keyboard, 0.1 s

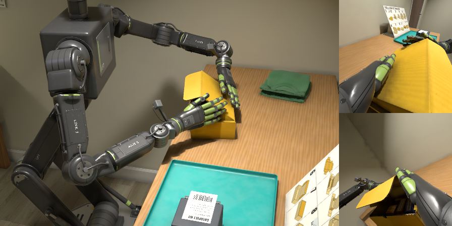R 86 774 1385, 21 12 97, 94 -29 -17, 29, tips 56 104 74, 27 143 97, 5 153 102, -18 145 97, -40 123 85. L 163 821 1503, -51 78 -36, -60 -2 80, 29, tips 55 -104 74, 27 -143 97, 4 -153 102, -17 -142 102, -39 -121 88. Base. Camera 1732, -1 50 86, 100 2 0

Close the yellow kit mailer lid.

R> x1 L> f2 x1
